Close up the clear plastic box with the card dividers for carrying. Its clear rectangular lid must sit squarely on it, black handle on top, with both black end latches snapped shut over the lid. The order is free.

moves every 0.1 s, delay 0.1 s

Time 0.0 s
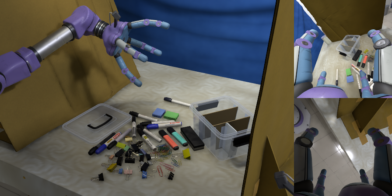C531 R576645342508595531598498479196t500390679i609500679m500609679r391500679 L504610507587535466475471408195t500610679i610500679m500390679r390500679

hold
Li503500499r497500499
Li513500495r487500495
Li523500489r477500489
Li529500483r471500483
Li523500484r477500484
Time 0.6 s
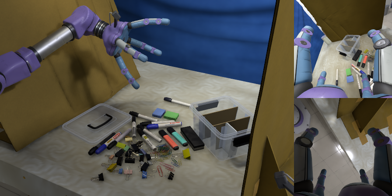C531 R576645342508595531598498479196t500390679i609500679m500609679r391500679 L504610507587535466475471408195t500610679i627500672m500390679r373500672

Li513500490r487500490
Li506500495r494500495
Li505500496r495500496
Lt500499500i503500497m500501500r497500497
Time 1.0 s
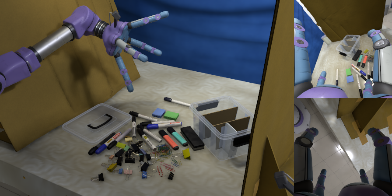C531 R576645342508595531598498479196t500390679i609500679m500609679r391500679 L504610507587535466475471408195t500610679i644500660m500390679r356500660

L500504500500498502500t500488500m500512500
L499511501501494506500m500512500
L498519501501490511500t500490500m500511500
L497524502501486515500t500494500m500511500
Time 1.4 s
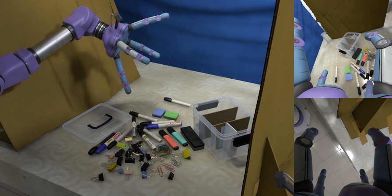C531 R576645342508595531598498479196t500390679i609500679m500609679r391500679 L503613508587540471482471406177t500598679i646500657m500402679r354500657

L494528502501484517500t500495500m500511500
L490530501502483517500t500495500m500511500
L486531500502483518500t500494500m500511500
L483530499502483518500t500492500m500511500
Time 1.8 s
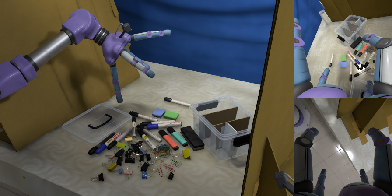C531 R576645342508595531598498479196t500390679i609500679m500609679r391500679 L500626509579561491511471405158t500592679i646500657m500414679r354500657

L480528497502483518500t500492500m500511500
L477528496502483518500t500492500m500511500
L474526494502483518500t500492500m500512500
L470525492502483518500t500492500m500512500
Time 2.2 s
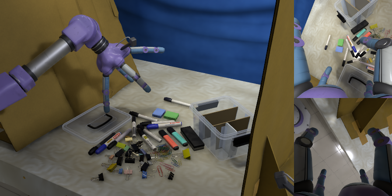C531 R576645342508595531598498479196t500390679i609500679m500609679r391500679 L490639508561579510541480411134t500582679i646500657m500427679r354500657

L467522490501483518500t500492500m500512500
L466520487501483518500t500492500m500512500
L464518485502483519500t500491500m500512500
L462516483502483519500t500489500m500513500
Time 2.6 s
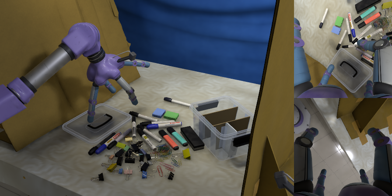C531 R576645342508595531598498479196t500390679i609500679m500609679r391500679 L475648504535590524565495425110t500571679i646500657m500442679r354500657

L466513484501485517500t500488500m500513497
L473511486500488514500t500488500m500513492
L483507491500493510500t500487499m500512488
Lt500487499m500512487
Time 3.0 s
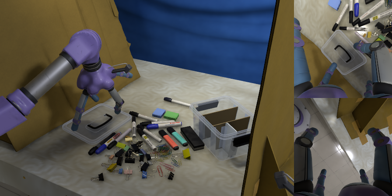C531 R576645342508595531598498479196t500390679i609500679m500609679r391500679 L461653498510595530579511440078t500557679i646500657m500458674r354500657

Lt500487494m500511491
Lt500488491m500511496
Lt500489488m500507499
Lt500489489m500506499
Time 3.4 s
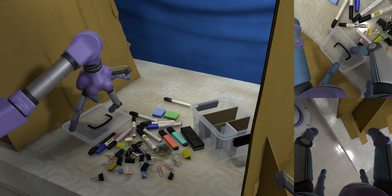C531 R576645342508595531598498479196t500390679i609500679m500609679r391500679 L460654498507595530579513440048t500540672i646500657m500472663r354500657

Lt500490493m500505499
Lt500492497m500504500
Lt500495499
Lt500496500
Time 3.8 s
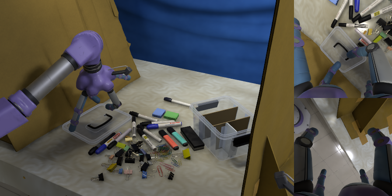C531 R576645342508595531598498479196t500390679i609500679m500609679r391500679 L460654498507595530579513440031t500528663i646500657m500477663r354500657

Lt500496500
Lt500499500m500502499
L500504501499500501500t500496497i496500504m500507495r504500504
L500510503496499503500t500498499i499500501m500503498r501500501
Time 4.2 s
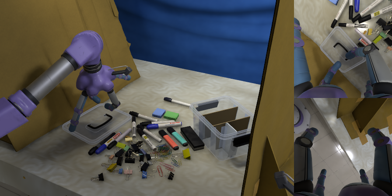C531 R576645342508595531598498479196t500390679i609500679m500609679r391500679 L460654498507595530579513440026t500524663i646500657m500479663r354500657

L500518505493499505500t500495497i495500505m500506496r505500505
L500524507491500507500t500494496i493500506m500508495r507500506
L501527508491500508500t500500502i503500497m500496503r497500497
L501526508491500508500
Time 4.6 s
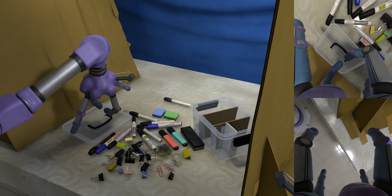C531 R576645342508595531598498479196t500390679i609500679m500609679r391500679 L460662500498598520578514439011t500518659i640500663m500487657r360500663

L500523506492500506500
L500520505494500504500i502500498m500496502r498500498
L501518503497500502500t500501500
L500516501499500501500
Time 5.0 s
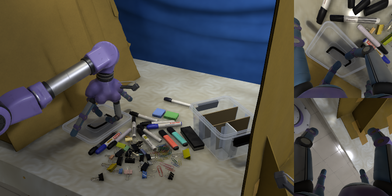C531 R576645342508595531598498479196t500390679i609500679m500609679r391500679 L460672502490599509577514438023t500521663i646500658m500479663r354500658

L500512500
L500509500
L500505500
L500502500500500500500
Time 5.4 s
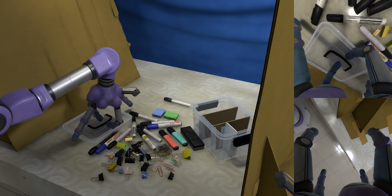C531 R576645342508595531598498479196t500390679i609500679m500609679r391500679 L460677502489599509577514438024t500522663i646500658m500478663r354500658

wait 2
Lt500499500m500501500
Lt500495500m500505500
hold
Lt500495500m500505500
